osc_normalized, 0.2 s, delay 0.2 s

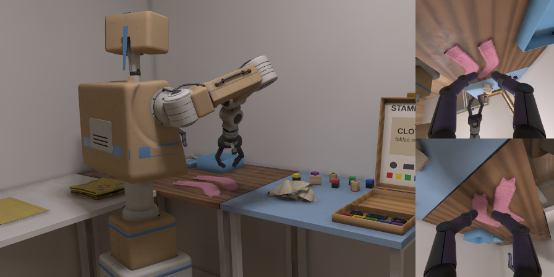R 399 5 125, 22 41 -88, -89 46 0, 25, tips 0 -21 146, 0 20 146. L 399 367 158, 29 -52 -80, 96 16 24, 24, tips 0 21 146, 0 -20 146. Base. Camera -652 -1417 521, 55 82 -16, 82 -56 -5

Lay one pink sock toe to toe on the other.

[0.000, 0.000, 0.000, 0.000, 0.000, 0.000, 0.60, 0.000, 0.000, 0.000, 0.000, 0.000, 0.000, 0.019, -0.047, -0.026, 0.042, 0.116, 0.106, 0.61, 0.000, 0.000, 0.000, 0.000, 0.000, 0.000, 0.000, 0.000, 0.000]
